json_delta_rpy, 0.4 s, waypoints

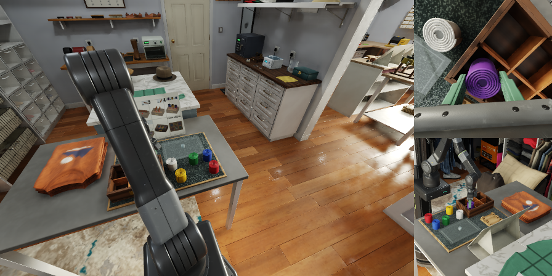R 534 65 101, 0 -1 -100, -70 71 0, 55. Base. Camera -88 -28 728, 72 -25 -65, -33 -94 0

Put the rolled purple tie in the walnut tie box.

{"arm": {"position": {"x": 0.3, "y": -0.8, "z": -1.7}, "rotation": {"roll": 0.0, "pitch": -0.1, "yaw": 0.0}, "grip": 0.41}, "base": {"forward": 0.1, "left": 0.2, "turn_left": 0.0}}
